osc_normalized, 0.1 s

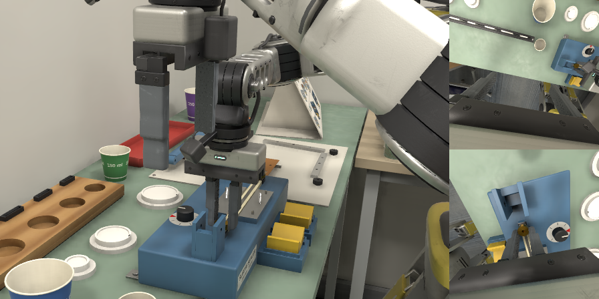R 335 146 906, 0 0 -100, 100 -1 0, 21. L 302 394 1112, 0 0 -100, 0 -100 0, 110. Base. Camera 122 837 1261, 28 -90 -32, -95 -31 4

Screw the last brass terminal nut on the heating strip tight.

[-0.006, -0.001, 0.000, 0.001, -0.001, -0.210, 0.68, 0.000, 0.000, 0.000, 0.000, 0.000, 0.000, -1.00, 0.000, 0.000, 0.000]
